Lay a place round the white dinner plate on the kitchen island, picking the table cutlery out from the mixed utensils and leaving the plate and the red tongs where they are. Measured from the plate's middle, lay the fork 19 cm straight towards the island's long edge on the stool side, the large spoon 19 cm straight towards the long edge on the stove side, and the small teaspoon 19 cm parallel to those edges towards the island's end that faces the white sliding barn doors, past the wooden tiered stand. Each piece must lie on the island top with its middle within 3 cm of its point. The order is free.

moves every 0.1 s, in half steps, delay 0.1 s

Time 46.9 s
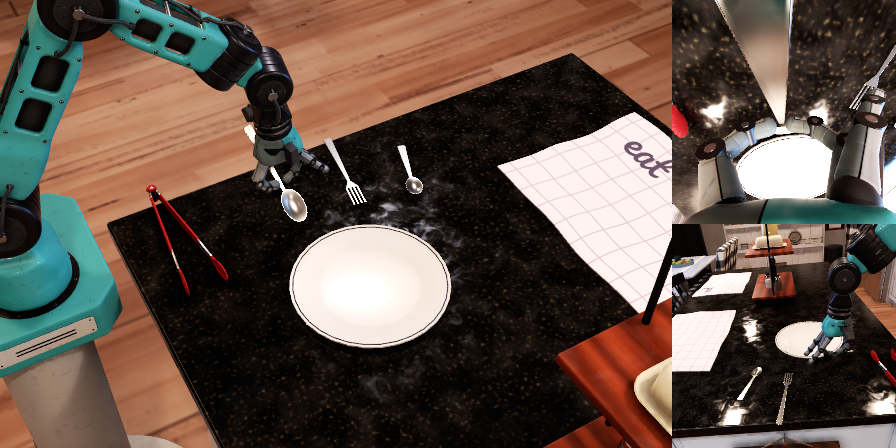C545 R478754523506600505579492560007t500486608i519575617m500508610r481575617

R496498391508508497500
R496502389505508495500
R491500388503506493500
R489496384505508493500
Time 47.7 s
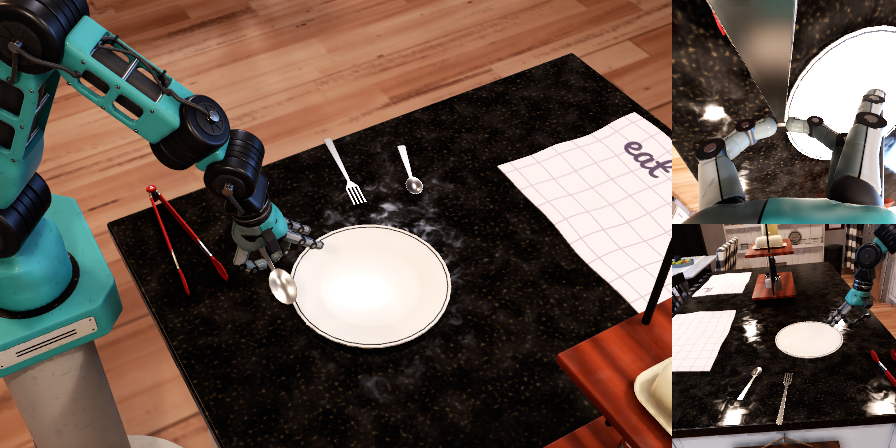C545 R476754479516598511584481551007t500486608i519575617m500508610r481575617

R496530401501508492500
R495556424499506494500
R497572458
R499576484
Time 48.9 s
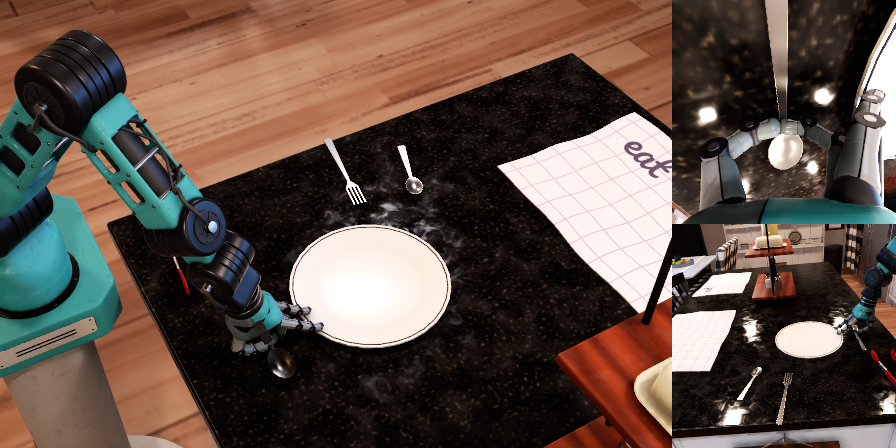C545 R475776459523597512585474546000t500490607i519575618m500502607r481576616

R500502500m500498499r500501499
Rt500499500i500502499m500502500r500502499
R500500502t500494502i500505496m500510502r500506496
R500498502t500491501i500508494m500515502r500508493
R500496502t500490501m500514501r500507494
R502492500r500506495
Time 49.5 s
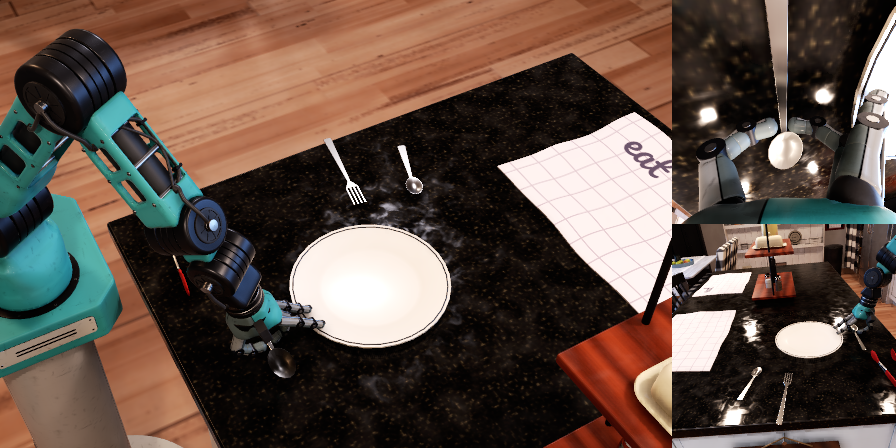C545 R475776459522597512585475546016t500484608i519580614m500514609r481583611

R502480500t500496500m500504500
R500466502i500503497
R505444517500502502500i500503497
R510432537501502504500i500503497
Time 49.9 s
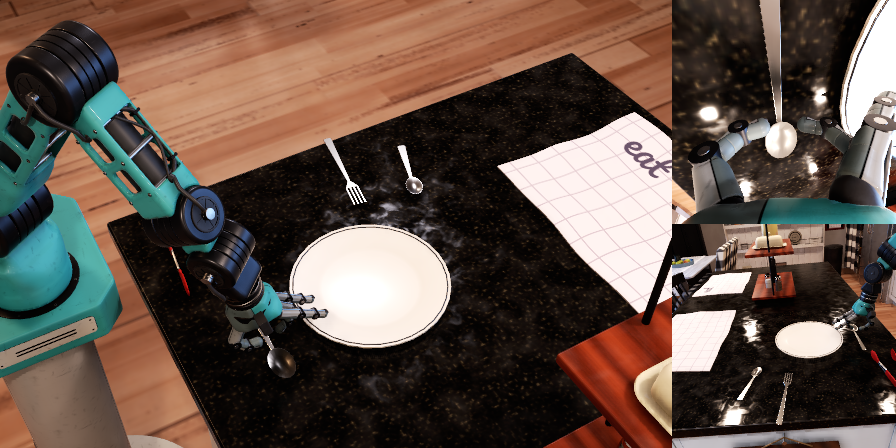C545 R476768461521597511585476546024t500480607i519582612m500518609r481586608

R521444565501502506500i500502498
R533468588501504508500i500502498
R537488601502506510500t500501500i500502498
R538498603501506508500
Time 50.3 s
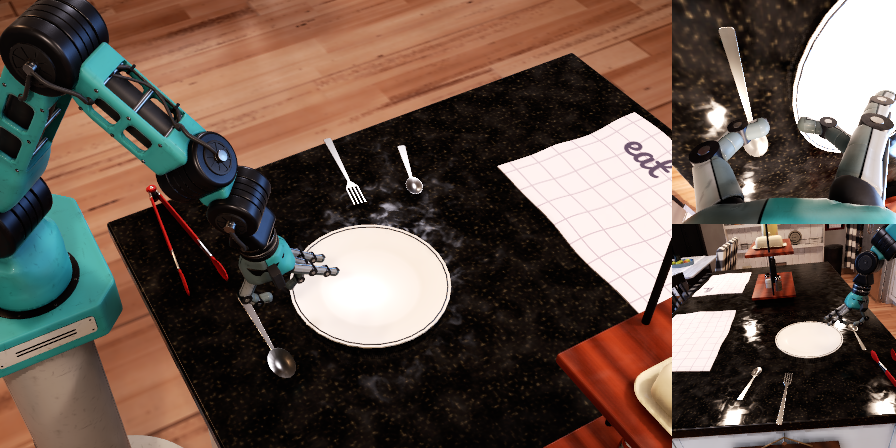C545 R481760478516598511588480543024t500480607i519580614m500518609r481586608

R538502605499506508500i500504497
R539502609499504508500
R537502609497504507500
R537502609497506507500i500503497
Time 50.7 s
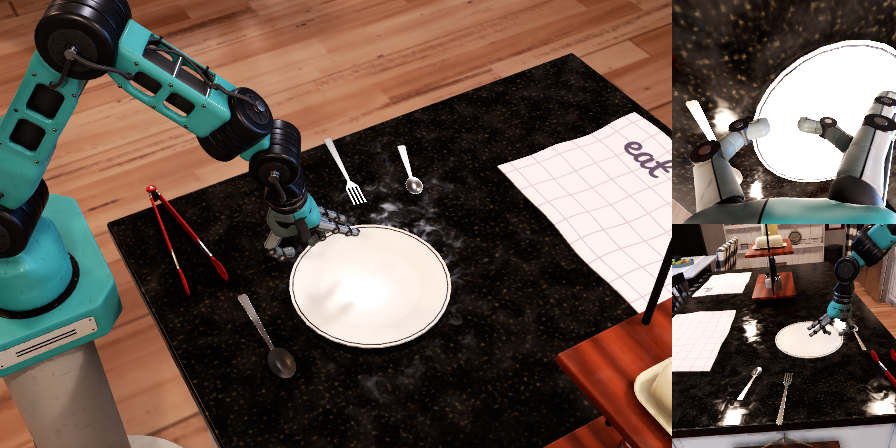C545 R488761498512599510590485541023t500480607i519583612m500518609r481586608

R534500608497506507500i500503497
R532498606497506505500i500503497
R532498606496506503500
R537500609496506503500
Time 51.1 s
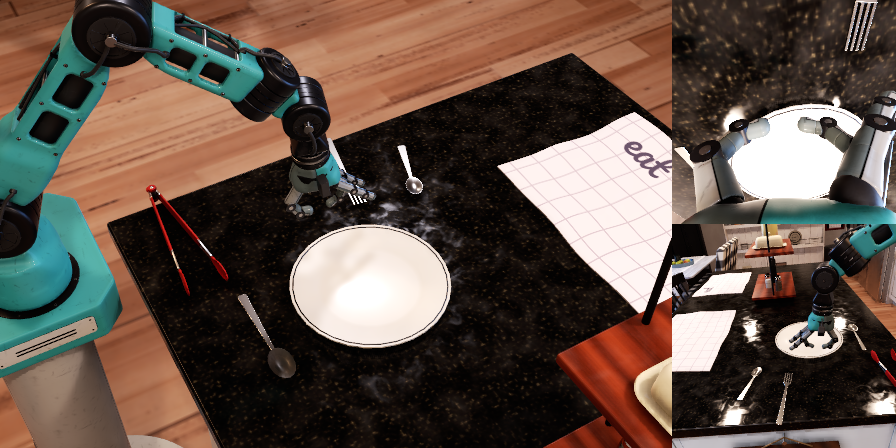C545 R495760520508599507592490537023t500480607i519583611m500518609r481586608

R538502603495506505500
R536504595494506503500
R532508582496504501500
R527512575498502500500
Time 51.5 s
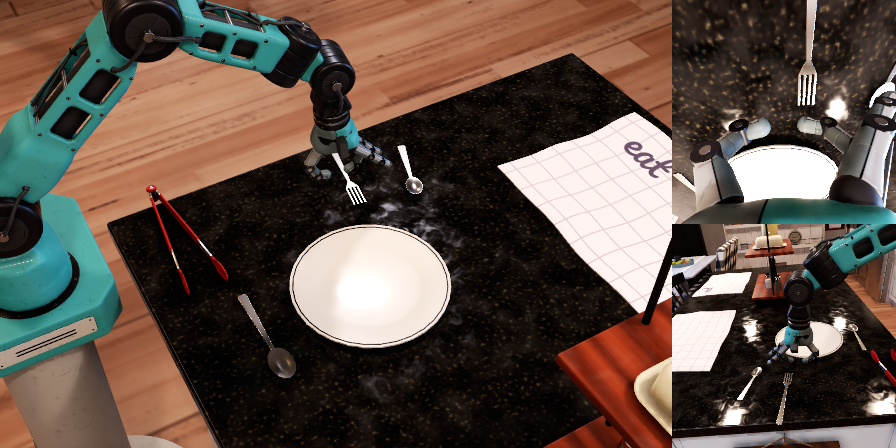C545 R503761544506600502594494533023t500480607i519583611m500518609r481586608

R518516558498502500500
R513520542
R508512523
R504504510
